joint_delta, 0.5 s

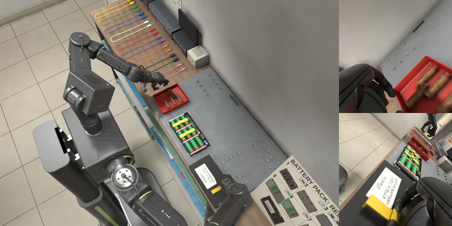R joints 92 77 -116 100 130 -56 -87, 411 -322 66, 0 5 -100, 5 100 5, 5, tips 15 26 90, 15 49 91, 6 38 53, -8 35 47, -18 35 43. L joints 100 81 -124 136 29 -51 73, 430 270 102, 10 -1 -99, -99 10 -10, 13, tips 14 -21 90, 14 -57 92, 5 -36 62, -9 -34 55, -18 -32 50. Torso joints 710. Base. Camera 103 -617 1370, 19 49 -85, 88 -47 -7

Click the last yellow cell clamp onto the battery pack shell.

R505325477595441672718495t502511495i502489494m500500500r500499501l500500500 L500500500500499500500499t500500500i500500500m500500500l500500500 B500500500
